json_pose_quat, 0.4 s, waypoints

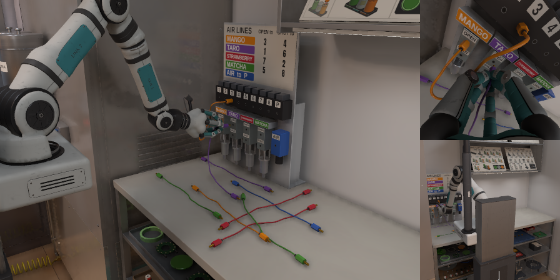R 733 156 191, 96 0 -28, -8 -95 -29, 5, tips 0 -11 148, 10 -3 148, 6 9 142, -5 9 148, -8 -2 150. Base. Camera -84 -932 594, 55 77 -32, 81 -58 0
{"arm": {"position": [0.733, 0.156, 0.191], "rotation": [0.091, -0.790, 0.119, -0.595], "gripper": 0.005, "thumb": [0.000, -0.011, 0.148], "index": [0.010, -0.003, 0.148], "middle": [0.006, 0.009, 0.142], "ring": [-0.005, 0.009, 0.148], "little": [-0.008, -0.002, 0.150]}, "base": [0.000, 0.000, 0.000]}

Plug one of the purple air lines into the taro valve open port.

{"arm": {"position": [0.736, 0.156, 0.186], "rotation": [0.120, -0.762, 0.086, -0.631], "gripper": 0.000, "thumb": [0.000, -0.009, 0.147], "index": [0.003, -0.002, 0.144], "middle": [0.003, 0.006, 0.140], "ring": [-0.001, 0.001, 0.144], "little": [0.001, 0.001, 0.143]}}
